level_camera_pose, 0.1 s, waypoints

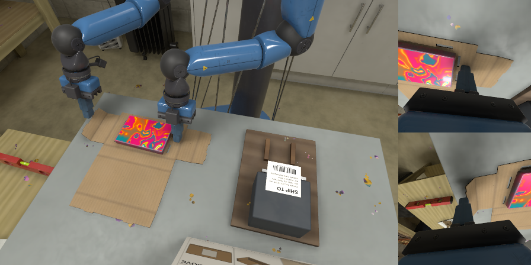R -361 563 486, -11 96 -24, 96 4 -27, 0. L -81 587 408, -7 96 -25, 96 0 -27, 0. Base. Camera 1385, -2 81 58, 100 3 0
R410641372489596476596504473000 L480647352493596475596500473000 B500500500

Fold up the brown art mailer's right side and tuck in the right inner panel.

R411641371491597476596502472032 L480649352493597475596500473000
